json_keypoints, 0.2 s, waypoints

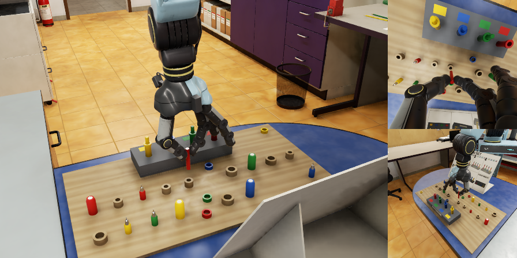R 632 -232 112, -3 -6 -100, -46 -89 7, 4, tips 0 -16 175, 30 95 176, 0 12 177, -30 96 176. Camera 254 378 566, 44 -75 -49, -87 -49 -3
{"arm": {"points": [635.6, -225.2, 231.5, 637.6, -221.5, 111.0, 626.5, -243.0, 112.6], "thumb": [0.0, -15.9, 175.2], "index": [30.3, 95.0, 176.4], "middle": [0.0, 11.6, 177.4], "ring": [-30.3, 95.8, 176.2]}}

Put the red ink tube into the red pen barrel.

{"arm": {"points": [635.8, -224.9, 254.9, 636.7, -223.0, 134.5, 627.7, -240.8, 135.8], "thumb": [0.0, -9.3, 172.9], "index": [30.3, 95.3, 176.4], "middle": [0.0, 2.3, 173.6], "ring": [-30.3, 95.3, 176.5]}}
